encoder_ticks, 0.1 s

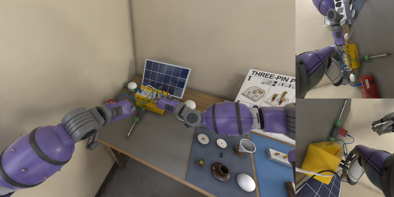R joints 65 62 -89 103 -71 -32 54, 551 -224 123, 96 -21 -18, 21 98 0, 4, tips 16 32 107, 19 58 108, 7 45 62, -10 43 56. L joints 56 36 -59 121 26 -51 -34, 482 -6 168, 77 -1 -64, 1 100 0, 12, tips 17 -28 106, 17 -66 108, 6 -43 74, -10 -40 66. Torso joints 485. Base. Camera 135 -23 575, 66 -19 -72, -28 -96 0
2783,2749,1041,3215,1236,1681,2666,4,16,32,107,19,58,108,7,45,62,-10,43,56,2681,2453,1380,3426,2342,1466,1656,12,17,-28,106,17,-66,108,6,-43,74,-10,-40,66,485,0,0,2048

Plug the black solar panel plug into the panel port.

2791,2775,1012,3271,1269,1655,2630,15,17,27,106,17,67,108,7,43,70,-10,40,63,2680,2453,1380,3426,2341,1467,1656,12,17,-28,106,17,-65,107,6,-44,75,-10,-40,66,485,0,0,2048
